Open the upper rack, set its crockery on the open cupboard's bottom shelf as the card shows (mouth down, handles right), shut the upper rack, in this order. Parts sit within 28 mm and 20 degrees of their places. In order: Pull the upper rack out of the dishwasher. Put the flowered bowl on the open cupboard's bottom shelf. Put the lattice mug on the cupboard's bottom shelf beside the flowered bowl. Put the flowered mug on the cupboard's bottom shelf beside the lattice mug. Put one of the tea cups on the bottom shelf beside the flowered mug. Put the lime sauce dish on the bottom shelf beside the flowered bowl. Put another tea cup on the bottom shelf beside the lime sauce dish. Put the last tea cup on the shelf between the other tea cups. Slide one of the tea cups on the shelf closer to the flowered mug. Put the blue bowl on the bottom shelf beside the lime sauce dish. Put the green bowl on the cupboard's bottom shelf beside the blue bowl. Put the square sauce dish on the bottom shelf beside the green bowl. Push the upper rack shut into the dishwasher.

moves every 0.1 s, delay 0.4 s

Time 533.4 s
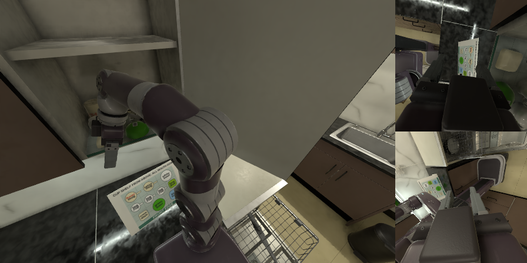C541 R625658184467571562534570438042e602568172 L429585317464591480452500588078e501537284 E560540

R500522501e501522499 L500523501e500520500
R500525500e502524499 L500526501e500521500
R500522500e501522499 L500523501e500521500
R500521501e500521500 L500521500e500521500
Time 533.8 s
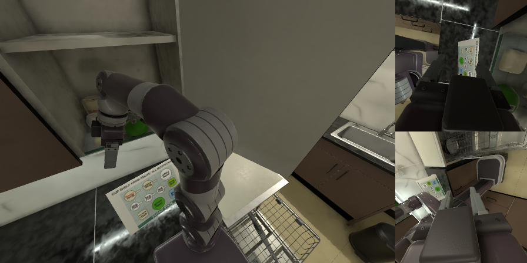C541 R625658184467571562534570438042e602567172 L429586317464591480452500588078e501536284 E560540

R500521501e500521500 L500520500e500520500
R500519500e500519500 L500519501e500520500
R500519500e500519500 L499519501e499520500
R499518501e499519501 L499519501e500520500
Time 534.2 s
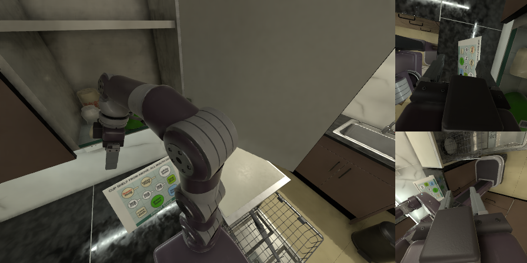C541 R625659184467571562534570438042e602567172 L429587317464591480452500588078e501536284 E560540

R499519501e499520501 L500520500e500520500
R500520501e500520500 L500520500e500520500
R500520500e501520500 L500520501e500520500
R500519500e500520500 L500520501e500520500
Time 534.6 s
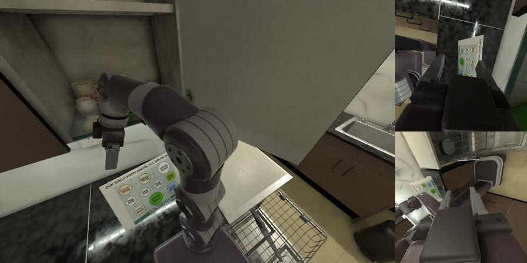C541 R625660184467571562534570438042e602567172 L429587317464591480452500588078e501536284 E560540

R500519500e499520500 L500519501e500520500
R500518501e499519500 L499518500e500520500
R499519501e500520500 L499520500e500520500
R499519500e500519500 L500520501e500520500
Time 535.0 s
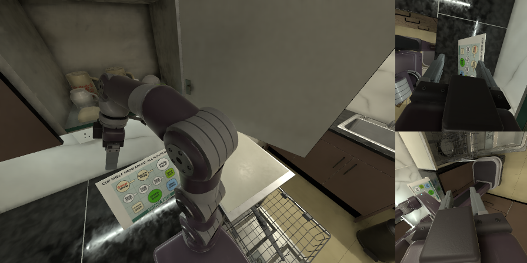C541 R625660184467571562534570438042e602568172 L429587317464591480452500588078e501536284 E560540

R500519500e500520500 L500520501e500520500
R500518501e500520500 L500518501e500520500
R500515501e498517501 L500515500e499520500
R500509500e498512501 L500510501e499515501
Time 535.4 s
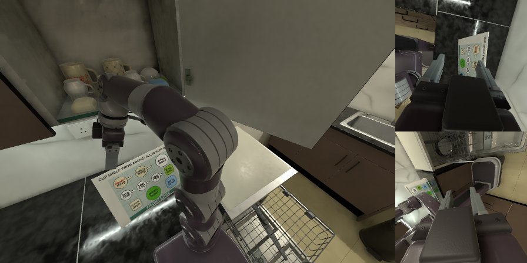C541 R625659184467571562534570438042e602567172 L429587317464591480452500588078e501536284 E560540

R500503500 L499504501e499507501
hold
hold
hold
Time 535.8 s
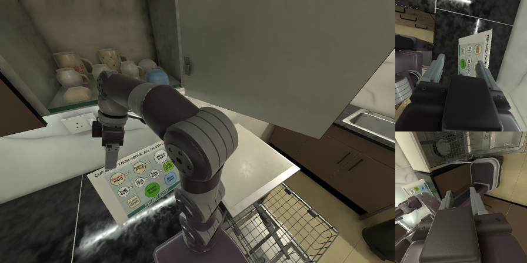C541 R625658184467571562534570438042e602567172 L429586317464591480452500588078e501536284 E560540

hold
R500511509503500502500
R500523518506500503500
R500534524508500504500
R500541528509499506500
